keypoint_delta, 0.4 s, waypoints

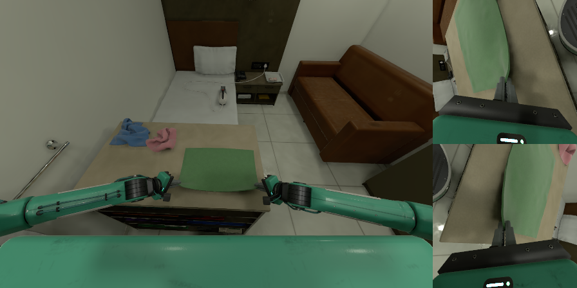R 197 655 287, -43 76 49, -40 -64 65, 4. L -188 656 302, 47 76 46, -46 65 -60, 3. Base. Head 0 50. Camera 1506, 0 77 64, 100 0 0

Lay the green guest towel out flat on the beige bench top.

R500510480503502503499496507 L500509480500497507497502501 B500500500
